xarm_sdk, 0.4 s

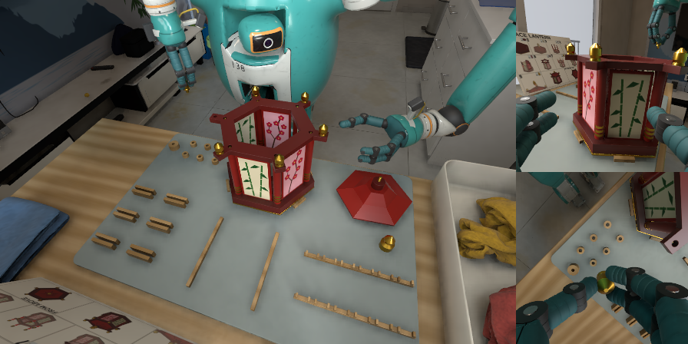R 313 -115 1032, 2 2 -100, 64 77 3, 6, tips 0 -12 145, 12 12 146, -12 11 146. L 302 296 935, 50 -86 0, -86 -50 0, 89, tips 0 54 145, 12 -53 146, -12 -53 147. Base. Camera 796 265 1340, -62 -27 -74, -33 94 -7
right.set_servo_cartesian([312.6, -114.9, 1032.5, 178.5, -0.1, 140.1])
right.set_gripper_position(42)
right.move_thumb(0.0, -11.9, 144.9)
right.move_index(11.5, 11.7, 145.8)
right.move_middle(-11.5, 11.1, 146.5)
left.set_servo_cartesian([301.8, 296.3, 934.7, 48.5, -89.9, 71.7])
left.set_gripper_position(601)
left.move_thumb(0.0, 53.6, 145.2)
left.move_index(11.5, -52.6, 146.5)
left.move_middle(-11.5, -52.8, 146.8)
base.move(0.0, 0.0, 0.0)

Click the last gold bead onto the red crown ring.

right.set_servo_cartesian([339.0, -56.1, 1029.2, 178.1, -0.2, 140.1])
right.set_gripper_position(0)
right.move_thumb(0.0, 2.1, 138.5)
right.move_index(11.5, 0.4, 141.0)
right.move_middle(-11.5, -1.2, 141.4)
left.set_servo_cartesian([301.6, 296.2, 935.1, 24.9, -89.9, 95.3])
left.set_gripper_position(604)
left.move_thumb(0.0, 53.9, 145.2)
left.move_index(11.5, -53.1, 146.3)
left.move_middle(-11.5, -53.4, 146.7)
base.move(0.1, 0.0, 0.0)
